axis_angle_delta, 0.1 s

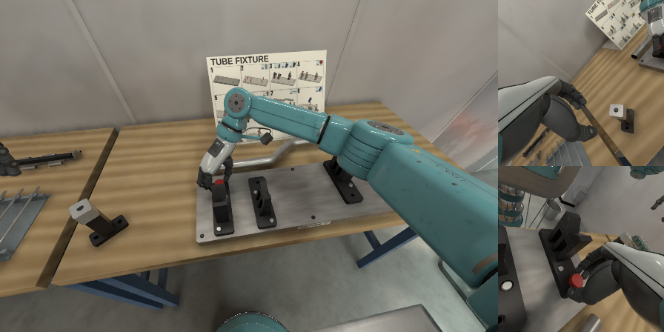R 483 15 911, 2 0 -100, -54 84 -1, 29, tips 15 25 124, 22 68 125, 4 69 125. L 396 360 1098, 0 0 -100, -98 17 0, 47, tips 15 -16 125, 24 -77 126, 6 -78 125. Base. Camera 155 -13 1338, 66 -11 -75, -17 -99 0

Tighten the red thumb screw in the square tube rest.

right position: -0.1 0.1 0.0; rotation: -0.02 0.00 1.00 26.0; gripper: 2.1; thumb: 0.0 0.4 0.0; index: 0.0 -0.4 0.0; middle: 0.0 -0.5 0.0
left position: 0.0 0.0 0.0; rotation: -0.98 -0.05 -0.17 0.1; gripper: 4.7; thumb: 0.0 0.1 0.0; index: 0.0 0.0 0.0; middle: 0.0 0.0 0.0
base: 0.0 0.0 0.0
